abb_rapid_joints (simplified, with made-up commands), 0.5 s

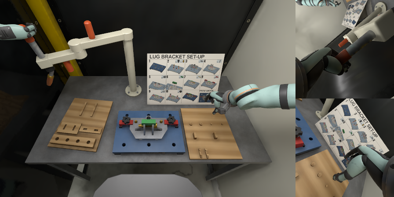R joints 79 77 -111 112 41 -32 85, 457 -292 163, 0 0 -100, 96 27 0, 40, tips 13 3 105, 12 75 105, 5 36 62. L joints 29 67 0 86 129 -52 -113, 584 417 467, 99 1 -17, -1 100 0, 0, tips 13 -39 101, 20 -41 104, 4 -31 99. Torso joints 364. Base. Head 0 50. Camera 82 4 690, 62 0 -78, 0 -100 0
T_ROB_R: MoveAbsJ [79.0,76.9,-110.6,111.7,40.9,-31.8,85.0], v10, fine, tool0;
T_ROB_R: g_MoveTo 40.1;
T_ROB_R: Set_thumb [12.8,3.2,104.5];
T_ROB_R: Set_index [12.5,75.2,105.2];
T_ROB_R: Set_middle [5.3,36.4,62.4];
T_ROB_L: MoveAbsJ [28.7,67.4,-0.2,86.4,128.7,-51.7,-113.0], v10, fine, tool0;
T_ROB_L: g_MoveTo 0.0;
T_ROB_L: Set_thumb [13.1,-39.1,100.8];
T_ROB_L: Set_index [19.6,-40.6,104.4];
T_ROB_L: Set_middle [4.0,-31.3,99.0];
Set_torso [364.5];
Set_base [0.0,0.0,0.0];
Set_head [0.1,49.9];

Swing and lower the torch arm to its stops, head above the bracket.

T_ROB_R: MoveAbsJ [78.9,76.6,-110.7,111.2,40.9,-31.4,84.8], v10, fine, tool0;
T_ROB_R: g_MoveTo 39.8;
T_ROB_R: Set_thumb [13.0,3.9,104.5];
T_ROB_R: Set_index [12.6,74.6,105.2];
T_ROB_R: Set_middle [5.4,36.2,62.9];
T_ROB_L: MoveAbsJ [16.1,68.6,8.0,103.8,139.3,-56.7,-113.1], v300, fine, tool0;
T_ROB_L: Set_thumb [16.7,-60.7,88.6];
T_ROB_L: Set_index [15.2,-26.4,97.1];
T_ROB_L: Set_middle [3.2,-27.8,96.5];
Set_base [0.1,0.0,0.0];
